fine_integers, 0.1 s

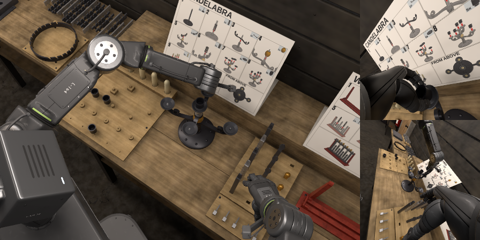R 471 -226 324, 0 0 -100, 44 90 0, 81, tips 13 -10 103, 18 89 104, 3 89 105, -11 90 102, -24 88 86. L 658 167 202, -1 -1 -100, -67 -75 1, 31, tips 12 -17 105, 20 -61 105, 5 -60 105, -8 -33 55, -18 -32 50. Base. Camera 188 -290 1190, 28 37 -89, 80 -59 1
47137,-22602,32393,-7110,-30588,-2,8060,1255,-1028,10332,1773,8899,10427,333,8949,10526,-1052,8992,10217,-2365,8785,8575,65786,16721,20199,29261,-11182,-50,3081,1230,-1683,10463,1964,-6070,10495,543,-5979,10503,-826,-3337,5495,-1812,-3240,4954,0,0,0

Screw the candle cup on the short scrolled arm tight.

47156,-22705,32370,-7107,-30582,-20,8060,1253,-1026,10332,1776,8898,10428,330,8947,10526,-1056,8989,10218,-2367,8783,8577,65665,16338,20331,30616,-7020,-114,2618,1330,-1683,10463,1964,-5670,10495,543,-5579,10502,-828,-3343,5461,-1795,-3242,4968,3,-1,-1
